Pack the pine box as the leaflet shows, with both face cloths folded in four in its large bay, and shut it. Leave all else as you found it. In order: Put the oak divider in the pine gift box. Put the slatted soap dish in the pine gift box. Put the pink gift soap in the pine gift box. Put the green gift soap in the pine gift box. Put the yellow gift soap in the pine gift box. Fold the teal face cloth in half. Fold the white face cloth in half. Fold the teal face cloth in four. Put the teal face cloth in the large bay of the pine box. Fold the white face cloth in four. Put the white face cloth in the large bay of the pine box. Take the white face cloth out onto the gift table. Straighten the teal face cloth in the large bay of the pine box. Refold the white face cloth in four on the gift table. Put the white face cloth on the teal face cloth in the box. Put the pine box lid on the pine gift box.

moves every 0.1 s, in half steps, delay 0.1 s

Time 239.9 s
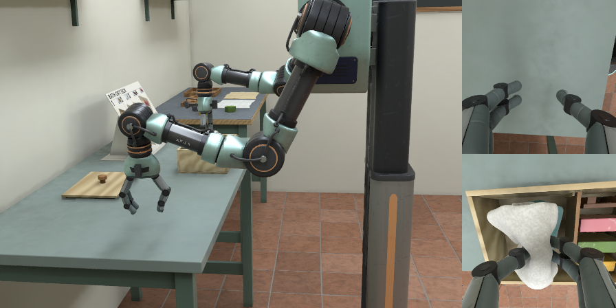C514 R473609770499600496514504599017t500484643i512518646m488518646e548558746 L442618594503598517599499488050t500534646i512467647m488467647e517579574

R505504514506500498500i500485494
R504506515506500501500
R504508515506500501500
R505510514
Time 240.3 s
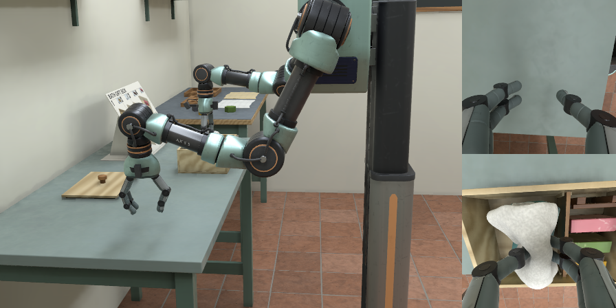C514 R473611773500600499514501599017t500484643i512518646m488518646e548558746 L442618594503598517599499488050t500534646i512467647m488467647e517579574

R504514509
R502516506
R501516502
R502512499
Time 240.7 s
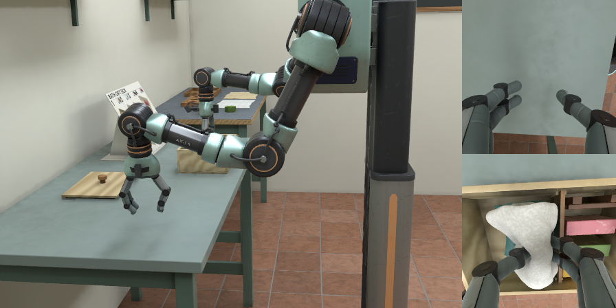C514 R474615776500600500514500599017t500484643i512518646m488518646e548559746 L442618594503598517599499488050t500534646i512467647m488467647e517579574

R503508500
R503504500
hold
hold
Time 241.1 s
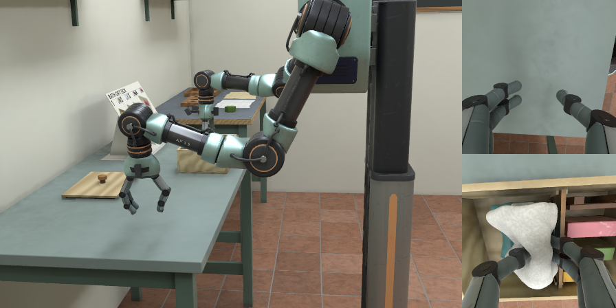C514 R474617776500600500514500599017t500484643i512518646m488518646e547559745 L442618594503598517599499488050t500534646i512467647m488467647e517579574

hold
hold
R502496496
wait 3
R502498493497500500500
R502498489496500501500
